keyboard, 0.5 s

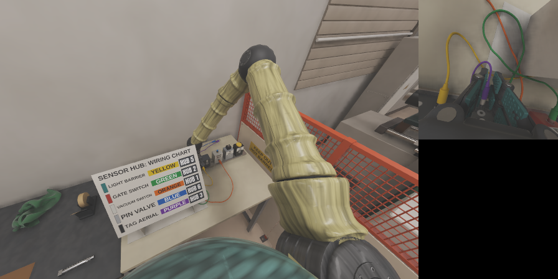R -91 751 528, -3 97 -22, -91 -12 -40, 14. Base. Camera 1676, 0 65 76, 100 0 0

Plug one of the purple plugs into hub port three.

> x13
